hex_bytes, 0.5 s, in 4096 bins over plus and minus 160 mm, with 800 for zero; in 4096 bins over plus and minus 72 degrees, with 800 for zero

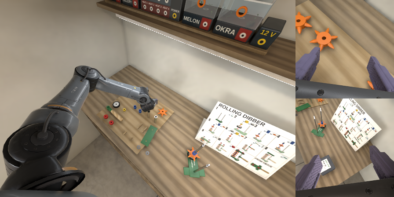R 535 284 -210, -9 69 72, 85 -32 42, 94. L 11 743 556, 7 71 70, 100 0 -10, 94. Base. Camera 837, 0 79 61, 100 0 0

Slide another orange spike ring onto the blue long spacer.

80080080080080080000098459CAAE97E7FF67C008800800800
